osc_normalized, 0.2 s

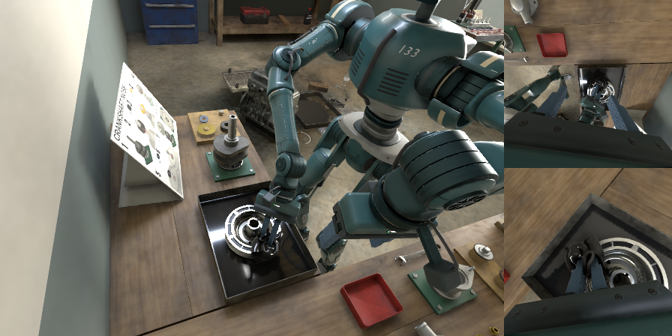R 544 173 72, 42 34 -84, 64 -77 0, 12. L 535 347 333, -9 -19 -98, 91 -42 0, 76. Base. Camera 819 443 699, -42 -58 -70, -86 49 11

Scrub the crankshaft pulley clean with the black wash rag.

[-0.225, -0.141, 0.003, 0.000, 0.000, 0.000, 0.86, 0.000, 0.000, 0.000, 0.000, 0.000, 0.000, -0.37, 0.000, 0.000, 0.000]
